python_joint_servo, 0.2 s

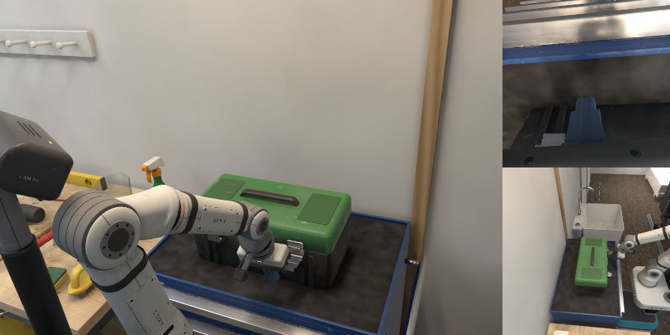R joints 13 -19 144 1 36 -14, 353 -67 73, 32 -7 -95, 1 100 -6, 0. Torso joints 465. Camera -412 -432 835, 78 41 -47, 42 -90 -8
arm.servo_j([0.230, -0.336, 2.518, 0.015, 0.630, -0.237])
arm.gripper.move(0.000)
torso.move(0.465)

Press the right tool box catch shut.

arm.servo_j([0.309, -0.296, 2.509, -0.008, 0.578, -0.298])
